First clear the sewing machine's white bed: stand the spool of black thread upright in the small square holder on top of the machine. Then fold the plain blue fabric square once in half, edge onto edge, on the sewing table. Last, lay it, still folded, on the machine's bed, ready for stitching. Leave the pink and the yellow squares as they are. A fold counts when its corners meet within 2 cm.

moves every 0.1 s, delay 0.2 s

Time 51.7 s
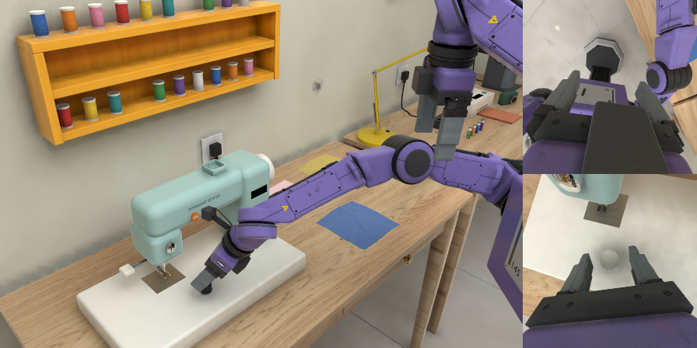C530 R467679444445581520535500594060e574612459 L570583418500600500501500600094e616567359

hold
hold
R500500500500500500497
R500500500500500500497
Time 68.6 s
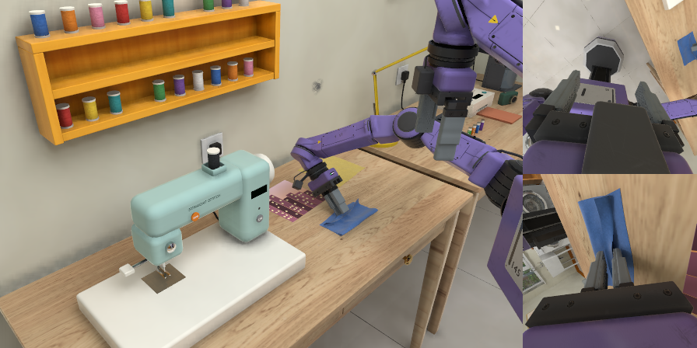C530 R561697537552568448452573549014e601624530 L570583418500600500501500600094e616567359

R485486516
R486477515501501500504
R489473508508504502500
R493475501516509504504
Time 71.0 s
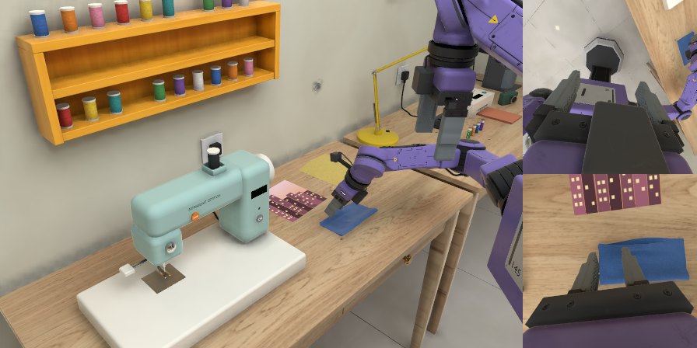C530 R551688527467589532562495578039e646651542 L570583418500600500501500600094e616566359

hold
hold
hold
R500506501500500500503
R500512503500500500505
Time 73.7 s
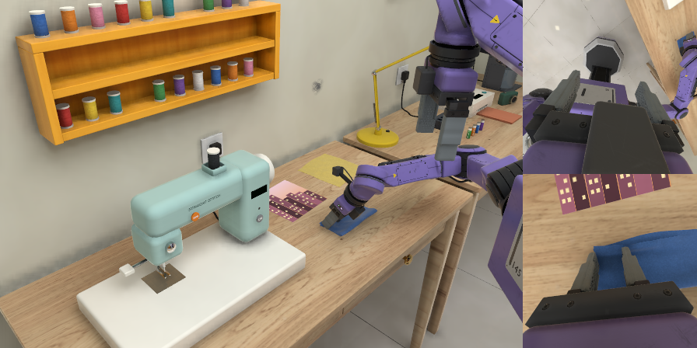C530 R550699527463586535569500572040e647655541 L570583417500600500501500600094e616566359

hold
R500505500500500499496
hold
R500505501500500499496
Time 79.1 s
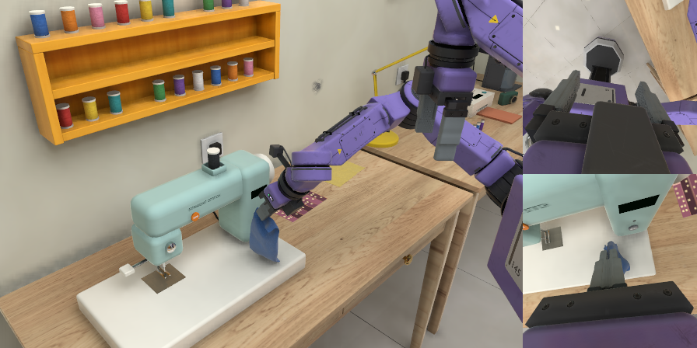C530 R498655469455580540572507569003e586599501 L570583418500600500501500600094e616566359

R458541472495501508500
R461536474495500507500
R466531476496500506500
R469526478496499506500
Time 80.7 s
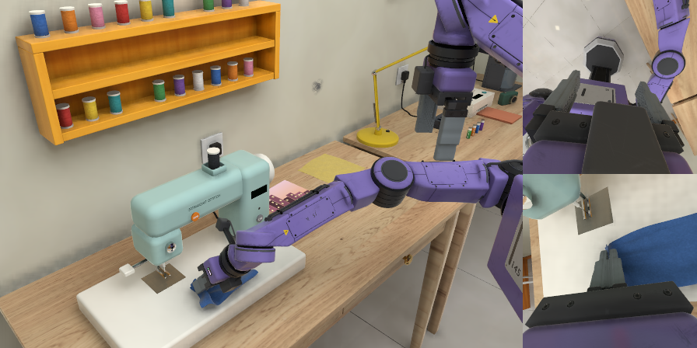C530 R464684442440576527568530567003e570630467 L570583418500600500501500600094e616566359

R500500501501500500511
hold
hold
R498499498498500501500
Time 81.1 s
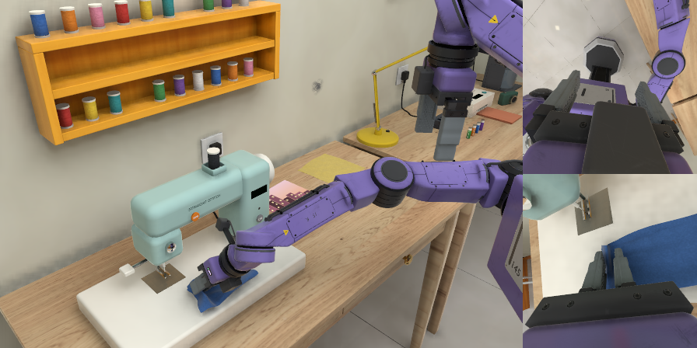C530 R464685442440575528568529567014e570630467 L570583418500600500501500600094e616566359

R493499493495500505500
R487497488491500509500
R481496482488500514500
R482484480487500514511
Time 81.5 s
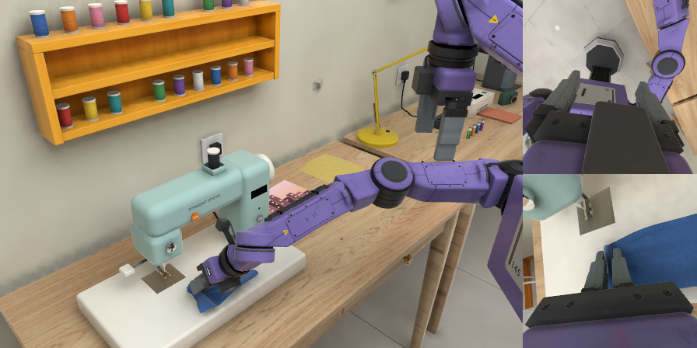C530 R463684441439575526567533566014e570630467 L570583418500600500501500600094e616566359

R490465480489500512500
R508449483494500507517
R528442487499500501500
R542445491503500497513
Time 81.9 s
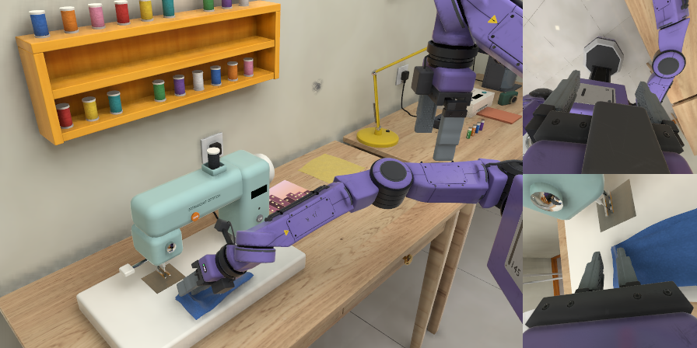C530 R459678435429568516562550561039e570630468 L570583418500600500501500600094e616566359

R546450493505500495500
R541460495505500495505
R533470496504500495500
R522481498
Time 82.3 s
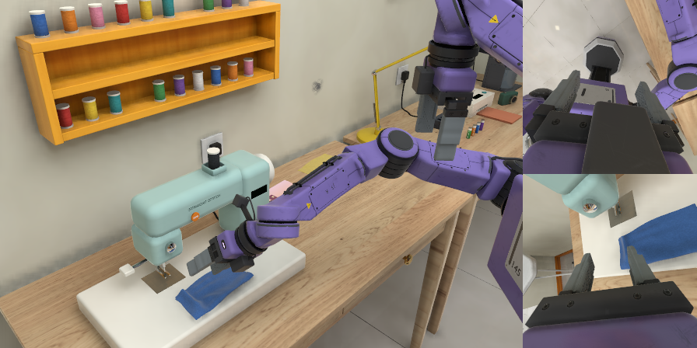C530 R471661432430569518562548562061e572616476 L570583418500600500501500600094e616566359

R512490499
R505496500
hold
hold
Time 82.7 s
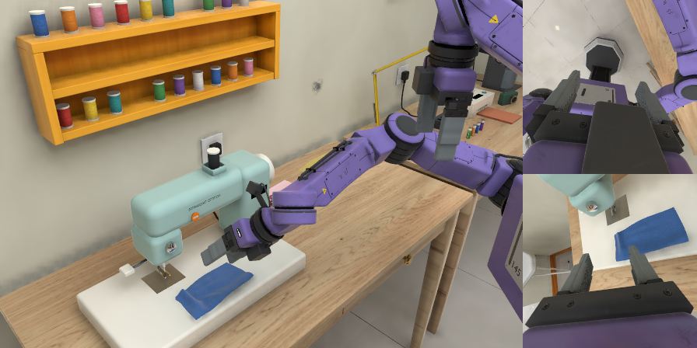C530 R478654431432570520564544563061e574608479 L570583418500600500501500600094e616566359

hold
hold
hold
hold
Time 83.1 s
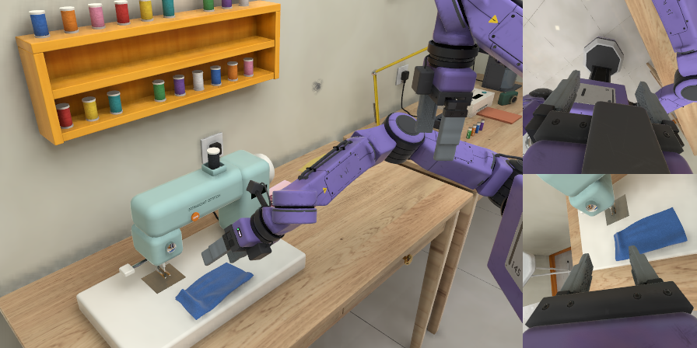C530 R478654431432571520564544563061e575608479 L570583418500600500501500600094e616566359

hold
hold
hold
hold
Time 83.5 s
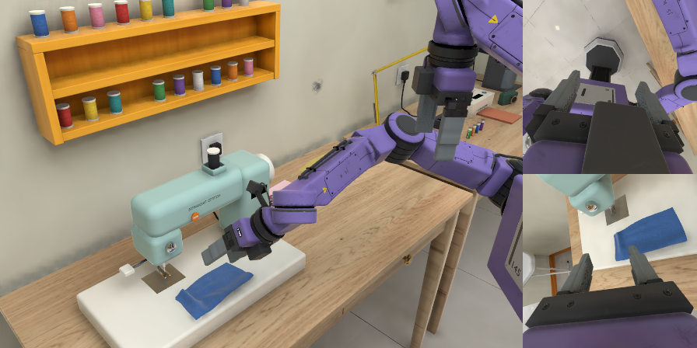C530 R478654431432571520564544563061e575608479 L570583418500600500501500600094e616566359

done
